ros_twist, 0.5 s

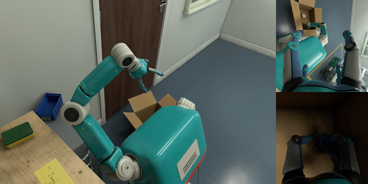R 231 -455 30, -25 -12 -96, -43 90 0, 56, tips 0 -35 123, 32 0 123, 0 35 123, -101 0 103. L 270 -25 1015, -8 -67 -74, 52 -66 54, 126, tips 0 73 123, 73 0 123, 0 -73 123, -73 0 123. Camera -133 567 1545, 45 -60 -66, -76 -65 7

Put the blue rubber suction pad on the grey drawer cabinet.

right_twist: {linear: {x: -0.006, y: -0.001, z: -0.007}, angular: {x: 0.00, y: 0.00, z: 0.00}}
right_gripper: {position: 0.056}
right_thumb: {thumb_x: 0.000, thumb_y: 0.000, thumb_z: 0.000}
right_index: {index_x: 0.000, index_y: 0.000, index_z: 0.000}
right_middle: {middle_x: 0.000, middle_y: 0.000, middle_z: 0.000}
right_ring: {ring_x: 0.000, ring_y: 0.000, ring_z: 0.000}
left_twist: {linear: {x: 0.000, y: 0.000, z: 0.000}, angular: {x: 0.00, y: 0.00, z: 0.00}}
left_gripper: {position: 0.126}
left_thumb: {thumb_x: 0.000, thumb_y: 0.000, thumb_z: 0.000}
left_index: {index_x: 0.000, index_y: 0.000, index_z: 0.000}
left_middle: {middle_x: 0.000, middle_y: 0.000, middle_z: 0.000}
left_ring: {ring_x: 0.000, ring_y: 0.000, ring_z: 0.000}
